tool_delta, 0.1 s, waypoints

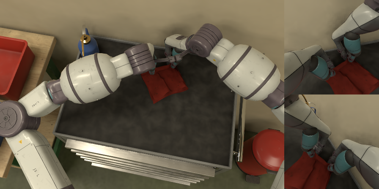R 116 989 531, -6 98 -20, -46 16 87, 0, tips 22 45 154, 30 63 155, 5 63 153. L 32 990 501, 17 97 -14, 14 -17 -98, 0, tips 21 -46 153, 29 -64 155, 6 -63 153. Camera 1030, -1 93 37, 100 1 0

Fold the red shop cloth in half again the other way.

R502499490t504539482i498474487m502492495 L501502489t505463483i499527487m500510495
